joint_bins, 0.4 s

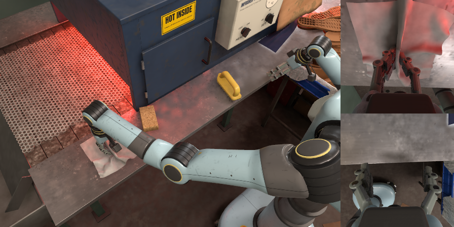R joints 2 21 129 18 -98 13, 433 -302 63, 46 -1 -89, 0 -100 1, 104. L joints 51 25 45 17 -95 -18, 585 493 10, -1 0 -100, 0 -100 0, 2. Torso joints 390. Camera 38 615 934, 47 -36 -81, -61 -79 0

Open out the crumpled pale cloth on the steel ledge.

128 128 128 128 128 128 255 130 131 143 130 111 131 0 128
